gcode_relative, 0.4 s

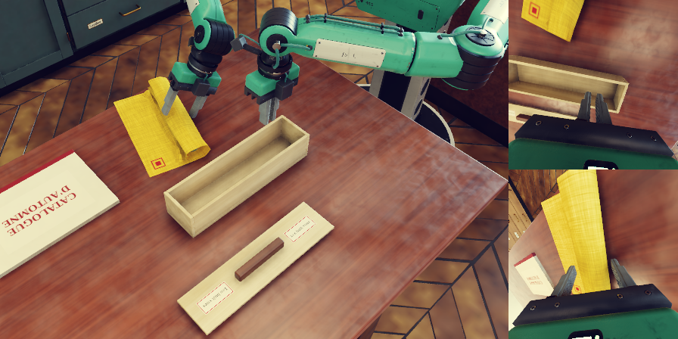R 712 -284 36, 43 -23 -87, -77 41 -49, 67. L 687 -45 133, 9 -2 -100, -97 21 -9, 10. Camera 1382 396 922, -53 -36 -76, -57 82 1

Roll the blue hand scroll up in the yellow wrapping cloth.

T1 G91 G1 X2.0 Y-1.0 Z-5.4 A-0.3 B-0.3 C0.0 S57.4
T2 G91 G1 X0.0 Y0.1 Z0.0
